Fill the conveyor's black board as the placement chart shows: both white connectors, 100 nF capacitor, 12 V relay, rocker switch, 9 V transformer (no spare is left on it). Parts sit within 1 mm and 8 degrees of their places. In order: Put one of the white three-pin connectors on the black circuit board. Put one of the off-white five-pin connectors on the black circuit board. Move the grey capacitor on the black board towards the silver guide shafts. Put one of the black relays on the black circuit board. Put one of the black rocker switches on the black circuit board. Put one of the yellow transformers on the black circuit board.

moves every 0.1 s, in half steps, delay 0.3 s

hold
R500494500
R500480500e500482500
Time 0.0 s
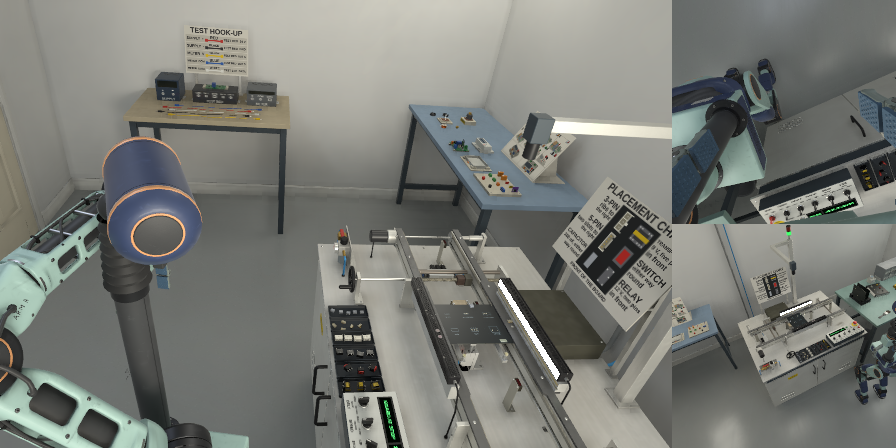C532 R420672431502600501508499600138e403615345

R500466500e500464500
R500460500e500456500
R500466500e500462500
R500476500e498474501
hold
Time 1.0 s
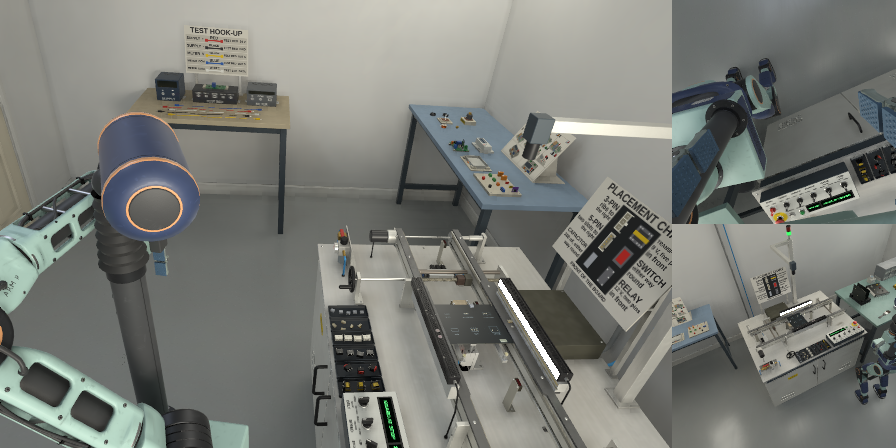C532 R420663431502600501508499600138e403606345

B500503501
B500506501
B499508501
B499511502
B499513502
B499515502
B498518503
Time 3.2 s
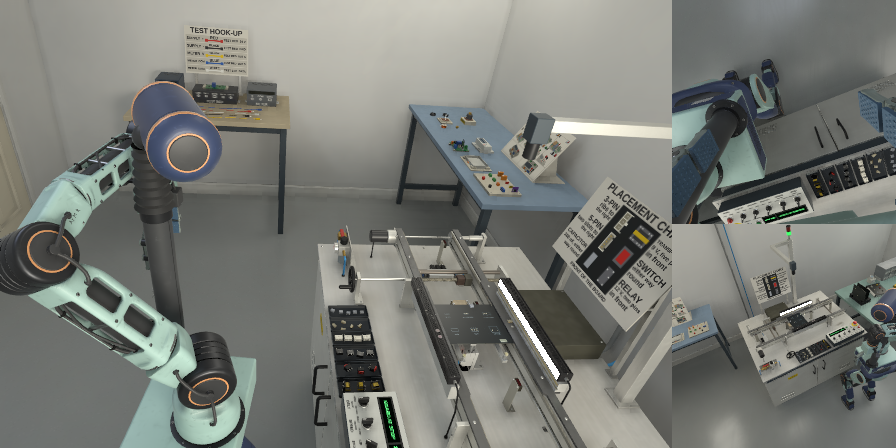C532 R415663476502600501502499600138e403606391

B497539507
B497540507
B497540507
B497540507
B496540507
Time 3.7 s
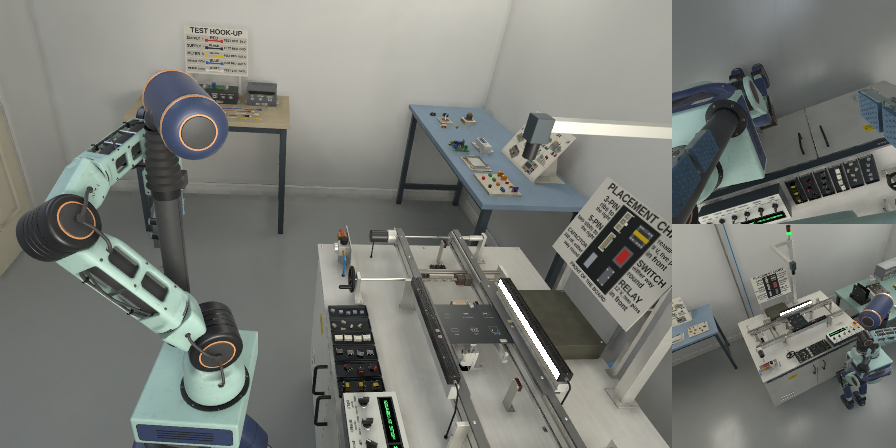C532 R413663494502600501500499600138e402606408

B496539506
B497538506
B497538506
B497537506
B497536506
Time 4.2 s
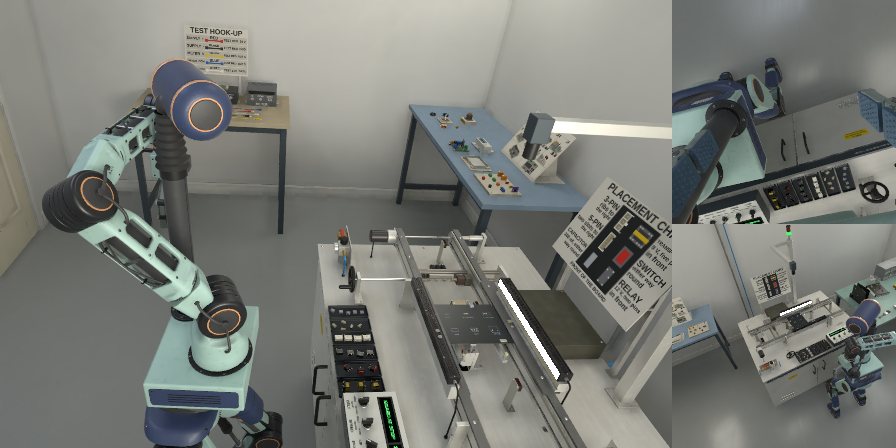C532 R409663515502600501497499600138e401606428

B498535506
B498534506
B497532506
B497530505
B498529505
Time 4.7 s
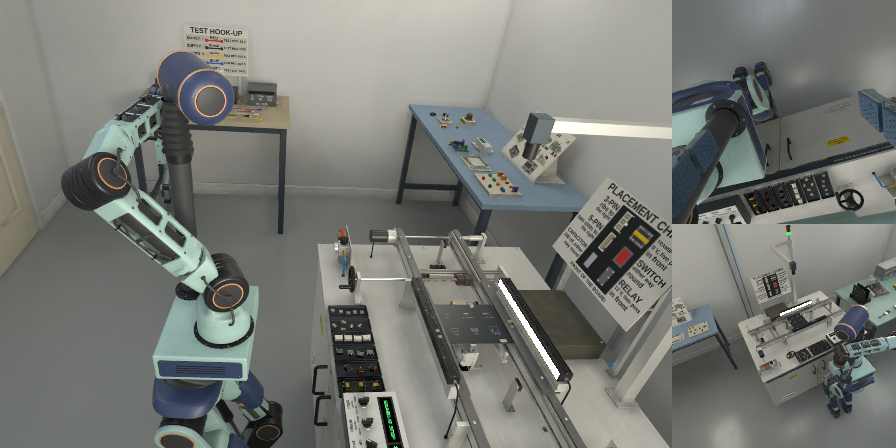C532 R406663534502600501495499600138e399606448

B498528505
B498526504
B498524504
B498521503
B498519503
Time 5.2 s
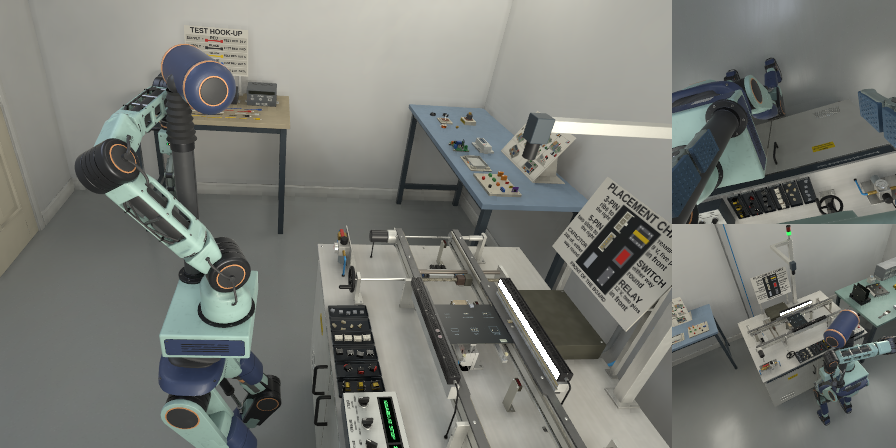C532 R402663550502600501493499600138e398606463

B499517503
B499515503
B499513502
B499510502
B500508501
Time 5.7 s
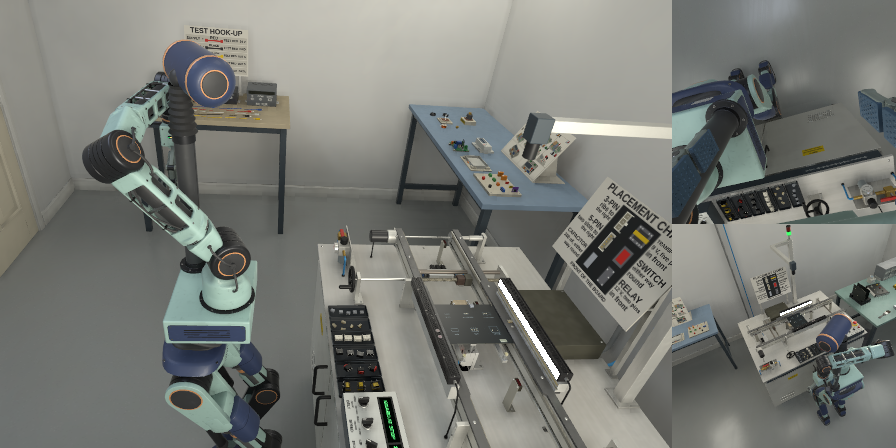C532 R399663562502600501492499600138e396606476

B500505501
B500503500
hold
hold
R494490508504498499500
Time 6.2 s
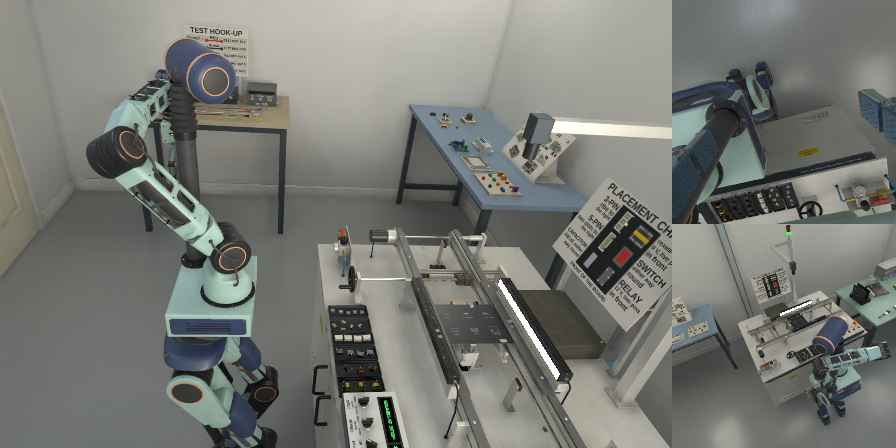C532 R399663566502600501491499600138e396606479

R486476520510494499500
R474454534518490496500
R464434544526488495500
R453410554536484494500
R446392559542480492500
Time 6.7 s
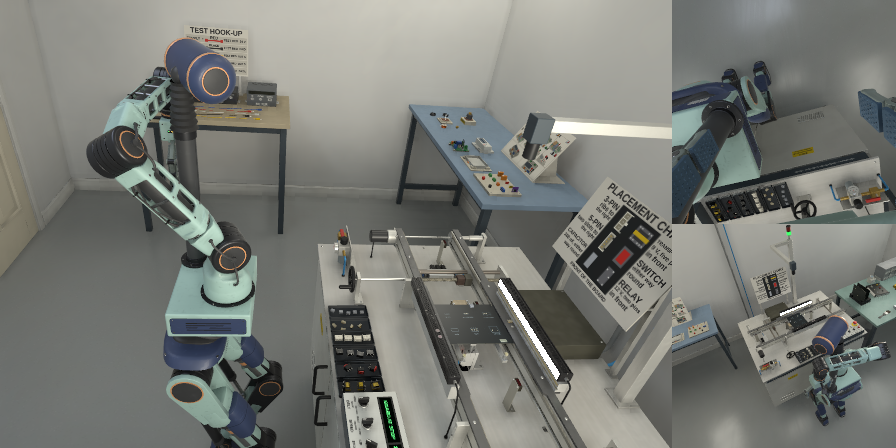C532 R397660568502600505489495599138e395606479

R438380553544478491500
R437374543544480491500
R445368532545480491500
R454364520545480491500
R462356507545484489500
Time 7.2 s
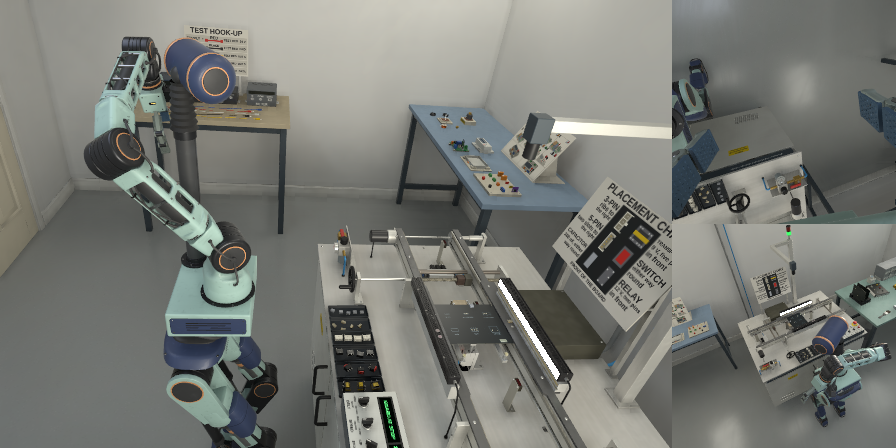C532 R384635583506593537472465590138e394607479

R466350495546486486500
R481354483545488484500
R499356473545492482500
R516356467542498481500
R529354462541502477500
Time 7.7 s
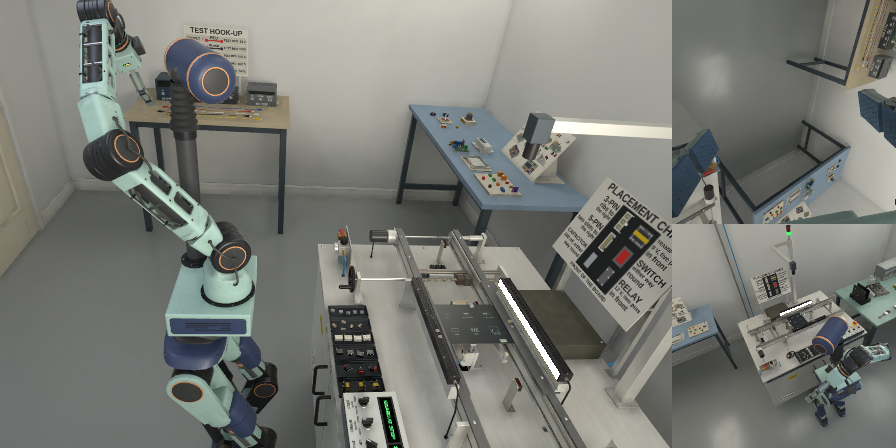C532 R371592586506566575452436560138e394608477

R542360456538508476500
R550368449536514477500
R566378439536518477500
R580386430534522476500
R587392421530528477500
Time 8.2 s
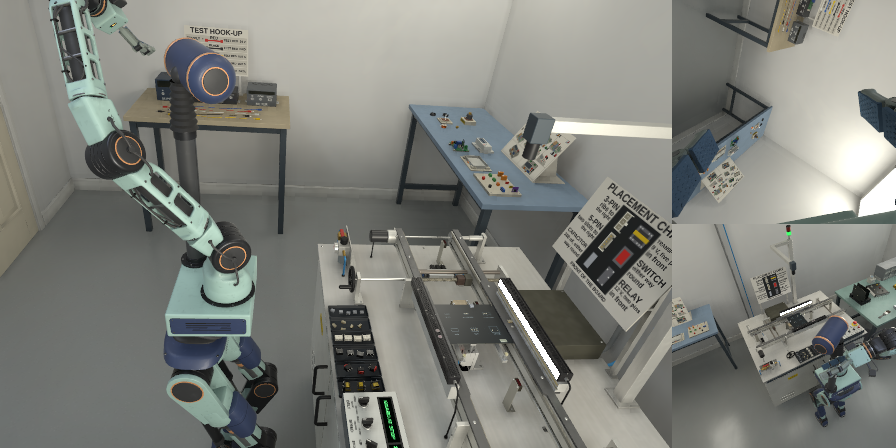C532 R378554575517532593439429535138e396606478

R591402422526534478500
R593418419523536479500
R595428408519538483500
R597436396516542486500
R597446396514542487500
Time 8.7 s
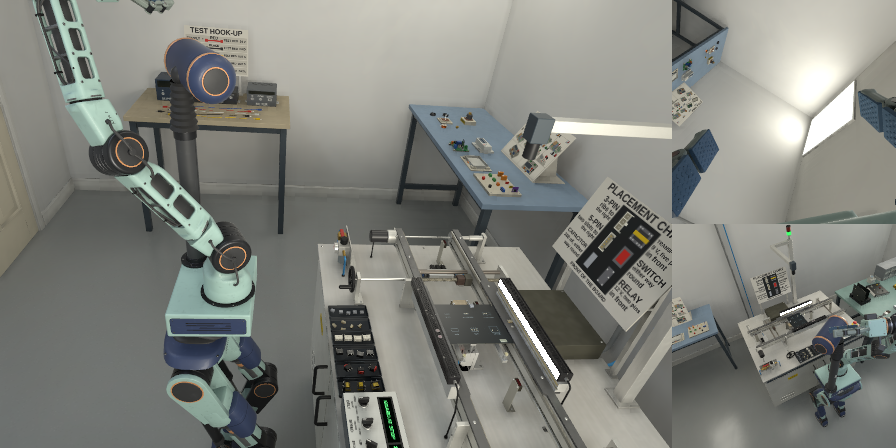C532 R400524556542500591432434532138e397605477

R599458396511544490500
R600470391509544495500
R599480389506546498500
R599488388503546501500
R601502389499544504500
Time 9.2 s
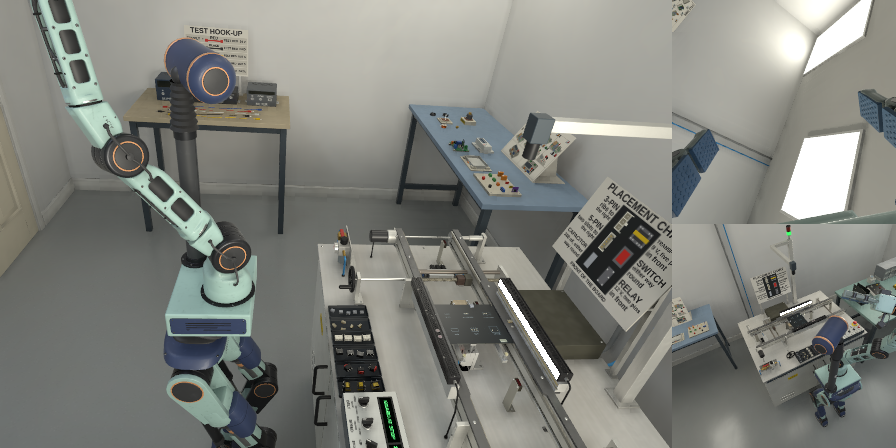C532 R427509528571483568439437548138e399605476

R609514392497544510500
R620522406493540515500
R627526422489536518500
R638534433487532524500
R637544444486526526500e547474503
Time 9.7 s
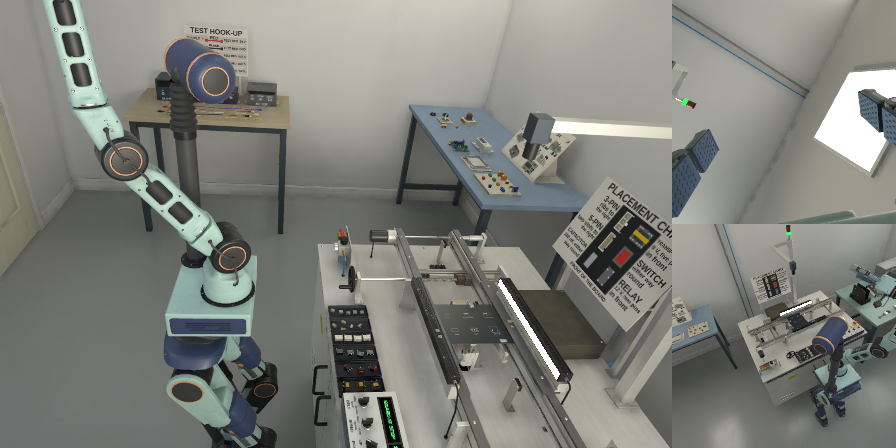C532 R455509498592486536464436567138e401604475

R640556458485522529500
R639566473483516531500
R637578491483510531500
R635586504483506531500
R625590512483504531500
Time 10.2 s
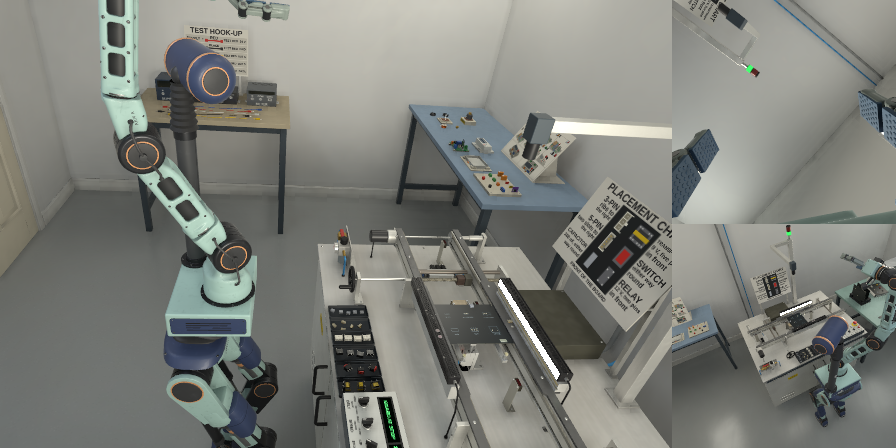C532 R488519483598508515492440580138e411599475

R617590519483500531500
R612598525483496531500
R607604527483494531500e548486509
R600612531483494529500e543488508
R593618536485492529500
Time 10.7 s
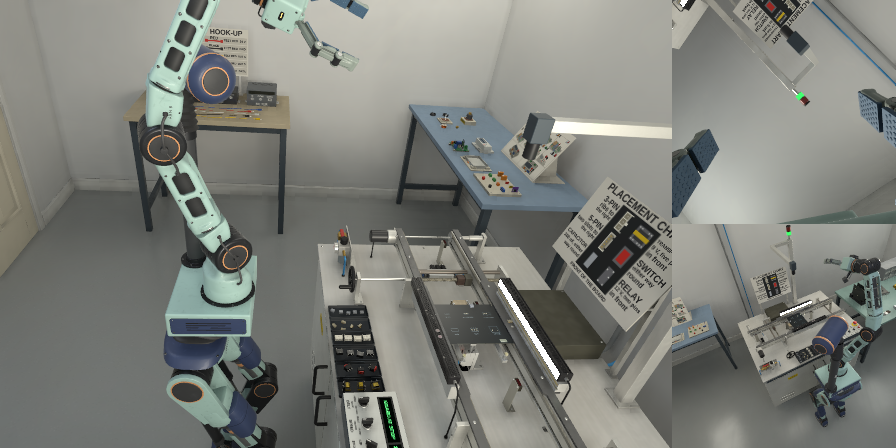C532 R522541484593537508511454588138e422594477

R583624543486488528500
R574628548487488530500
R563632548487488530500
R556636546486486528500
R544636542488484527500
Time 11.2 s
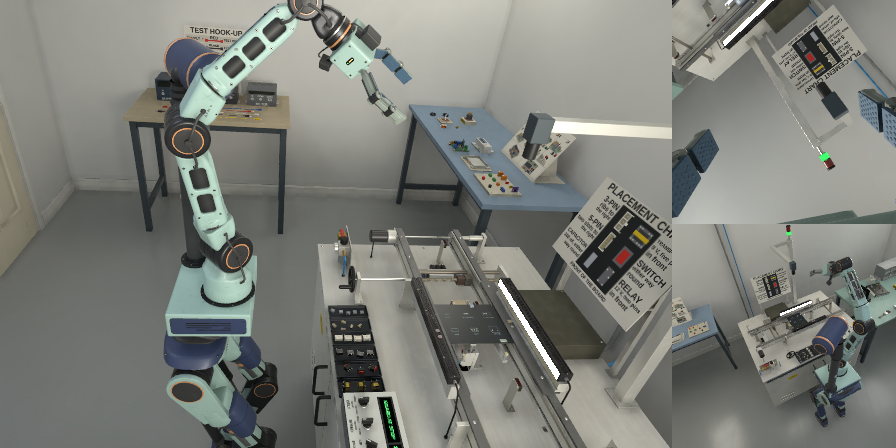C532 R548572493578562507514471595138e434590481

R531636542489484529500
R516642545489484529500
R499646547489484529500
R483644536491486529500
R471648527491486530500
